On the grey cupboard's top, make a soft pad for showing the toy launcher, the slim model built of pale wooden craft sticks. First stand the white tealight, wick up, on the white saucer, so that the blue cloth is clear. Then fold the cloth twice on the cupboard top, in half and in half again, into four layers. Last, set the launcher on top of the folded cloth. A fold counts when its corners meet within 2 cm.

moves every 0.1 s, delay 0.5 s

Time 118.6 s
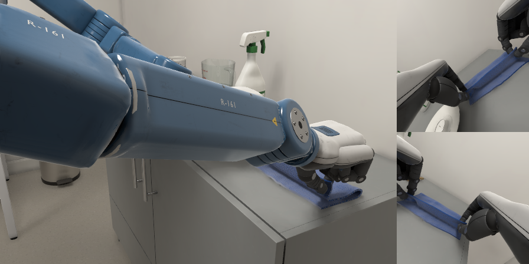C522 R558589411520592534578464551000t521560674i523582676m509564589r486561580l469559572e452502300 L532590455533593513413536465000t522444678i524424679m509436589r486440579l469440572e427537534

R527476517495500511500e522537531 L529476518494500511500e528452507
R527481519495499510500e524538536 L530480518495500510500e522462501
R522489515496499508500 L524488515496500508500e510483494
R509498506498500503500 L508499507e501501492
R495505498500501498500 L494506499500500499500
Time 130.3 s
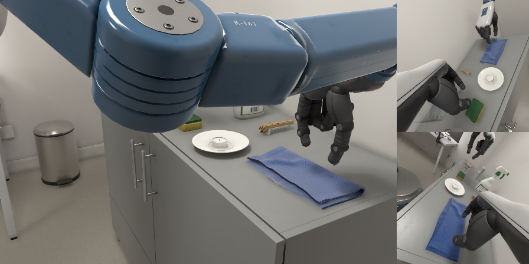C522 R558582428499600502455497589040t521524677i521609678m509562605r486557594l470555585e485520342 L487553502500600500400500506018t521461677i522407678m509438606r486443594l470445584e400500602

R499499500
hold
R499500500
R498506500 L499499501
R497513499
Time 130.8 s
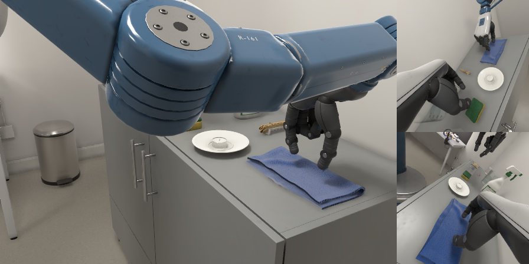C522 R555589434500600500451500587040t521524677i521609678m509562605r486557594l470555585e485522346 L487553502500600500400500506018t521461677i522407678m509438606r486443594l470445584e400500602

R496516499
R497514498
R498508499
hold
hold
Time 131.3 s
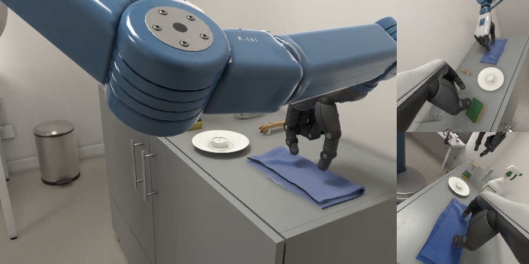C522 R555591434500600500451500587040t521524677i521609678m509562605r486557594l470555585e485523346 L487553502500600500400500506018t521461677i522407678m509438606r486443594l470445584e400500602

hold
R498500500
R498501500
R498503500
R499503500
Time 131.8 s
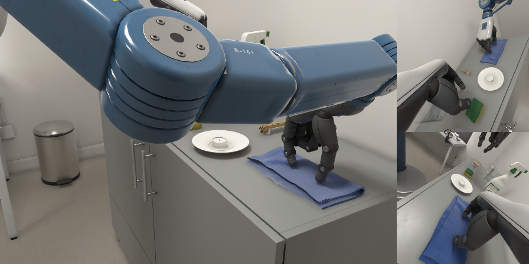C522 R555596433500600500451500587040t521524677i521609678m509562605r486557594l470555585e484525347 L487553502500600500400500506018t521461677i522407678m509438606r486443594l470445584e400500602

R499503500
R499503501t500503500i500499500
hold
R498502500t500508499i500494499m500499499r500500499l500500499
R498502500t501513498i501489498m500499495r500500496l501500496
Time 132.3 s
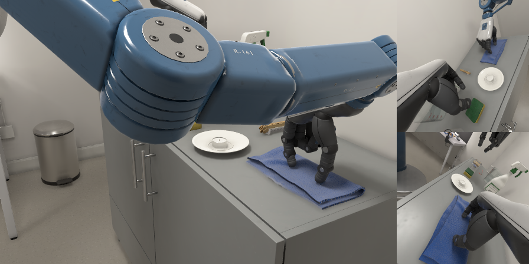C522 R555597433500600500451500587040t521524677i521609678m509562605r486557594l470555585e484525347 L487553502500600500400500506018t521461677i522407678m509438606r486443594l470445584e400500602

Rt501515498i501486498l501501496
Rt501512498i501489498m500500495r500500496l501501496
R498502500t501509499i501492499m500500496r500500496l501501496
Rt500504500i500497500m500500496r500501496
Rt500500501i500500501m500500496r500501496l500501497
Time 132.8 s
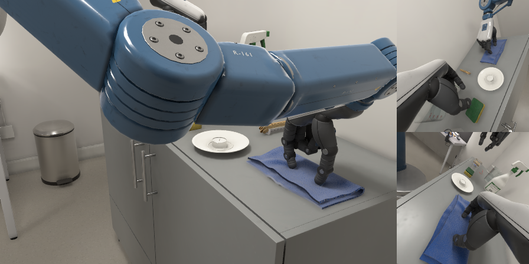C522 R555598433500600500451500587034t521529676i521606678m509562604r486557593l469555584e484526347 L487553502500600500400500506018t521461677i522407678m509438606r486443594l470445584e400500602

R498502501t500498501i499502501m500500496r500501496l500501497
Ri499502501
Rt500497501m500501500r500501499
R498503500t499495502i499505502m500500507r500499506l501498505
Rt499496501m500500512r500499511l500498510
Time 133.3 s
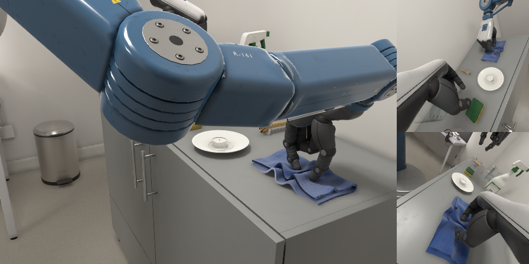C522 R555598433500600500451500587014t522543675i523593676m509562596r486557586l470557578e484526347 L487553502500600500400500506018t521461677i522407678m509438606r486443594l470445584e400500602

Rt500501500i500499500m500500509r499500508l500499507
R498503500t500507499i501492499m500501500r499501500l500501500
Rt500512497i501488497m500500495r500500496l501501496
Rr500500496
R498502500t501508498i501493498m500500496r500501496l501501497
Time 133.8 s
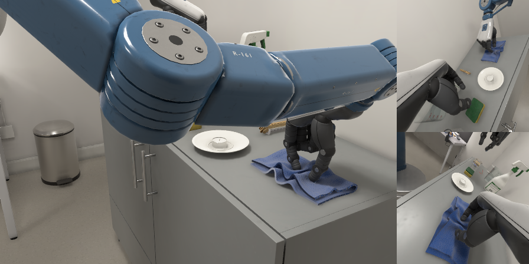C522 R555598433500600500451500587016t522541676i522596678m509561600r486557589l470556581e484526347 L487553502500600500400500506018t521461677i522407678m509438606r486443594l470445584e400500602

Rm500500496r500501496l501501497
R498502500m500500496r500501496l500501497
Ri500495499m500500496r500501496l500501497
Rt500505499m500500496r500501496l500501497
Rm500501496r500501496l500501497
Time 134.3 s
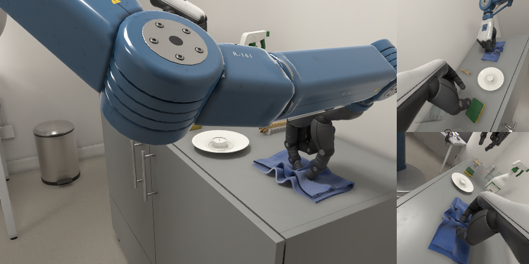C522 R555599433500600500451500587003t522550674i523587675m509561599r486557588l470557580e484526348 L487553502500600500400500506018t521461677i522407678m509438606r486443594l470445584e400501601

Rt501506499i501495499r499501497l500501497
R498503500m499502498r499502498
Rt501506499
Rt501506499i501494499
hold
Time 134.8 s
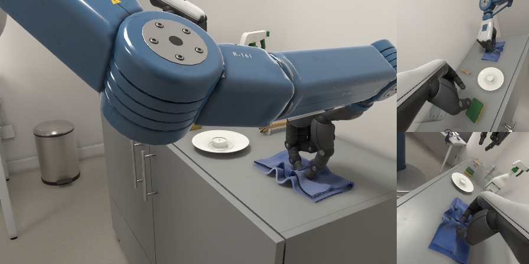C522 R555599433500600500451500587002t522551674i522585675m510562591r486559581l469559574e484526348 L487553502500600500400500506018t521461677i522407678m509438606r486443594l470445584e400500602

R498503500t501507499
Rt501508498i501493498
R498503500
Ri500492498
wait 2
Rt501508498
R498501500i501492498
R498495500
R498488500
R498481500t501509498
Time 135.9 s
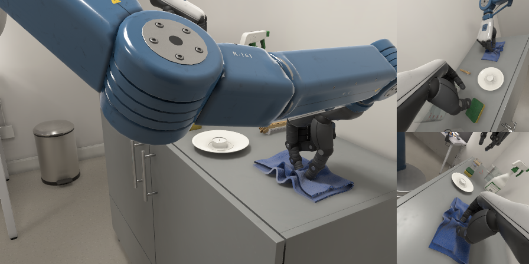C522 R555598433500600500451500587001t522552675i522585676m509564589r486561579l469560572e484526348 L487553502500600500400500506018t521461677i522407678m509438606r486443594l470445584e400500601

R498477501i501491498
R499477500
R499482500t501509497
R499490500t501510497i502490497
hold
hold
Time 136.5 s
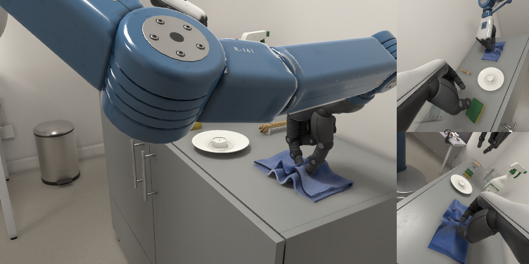C522 R554593433500600500451500587000t522553675i522585677m509564589r486561579l469560572e484524346 L487553502500600500400500506018t521461677i522407678m509438606r486443594l470445584e400500602

Ri501490497
hold
R499498500
R500493498
R502487495
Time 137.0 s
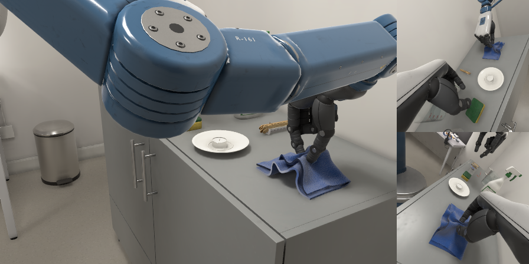C522 R555588433500600500451500587000t522554675i523584677m509564589r486561579l469560572e485523345 L487553502500600500400500506018t521461677i522407678m509438606r486443594l470445584e400500602

R505479490
R507473487
R510470482
R512471478
R513476475500500500500
R514481474
R512486477
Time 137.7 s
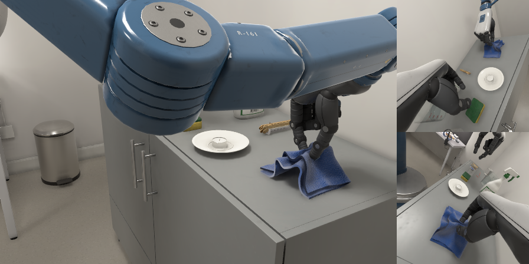C522 R556583431500600500451500587000t522553675i523584677m509564589r486561579l469560572e485520343 L487553502500600500400500506018t521461677i522407678m509438606r486443594l470445584e400500602

R509489483
R504493490
hold
hold
hold
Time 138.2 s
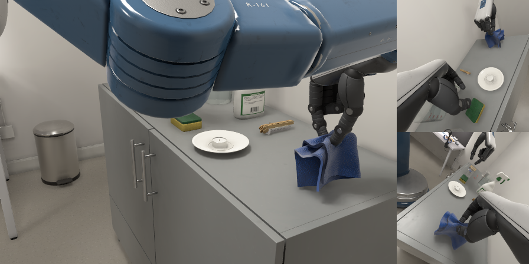C522 R564571418500600501451499587000t522553675i523584677m509564589r486561579l469560572e487514340 L487553502500600500400500506018t521461677i522407678m509438606r486443594l470445584e400500602

hold
hold
hold
hold
hold
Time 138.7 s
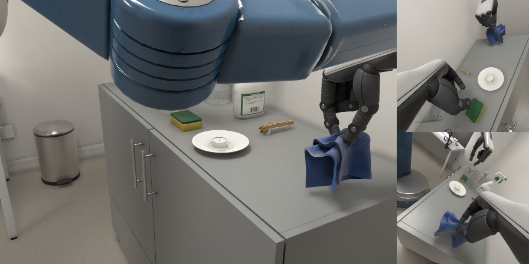C522 R565570415500600500451500587000t522553675i523584677m509564589r486561579l469560572e487513340 L487553502500600500400500506018t521461677i522407678m509438606r486443594l470445584e400500602

hold
hold
hold
hold
hold
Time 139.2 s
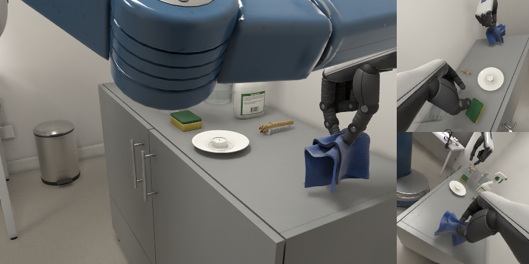C522 R565570415500600500451500587000t522553675i523584677m509564589r486561579l469560572e487513340 L487553502500600500400500506018t521461677i522407678m509438606r486443594l470445584e400500602

hold
hold
hold
hold
hold
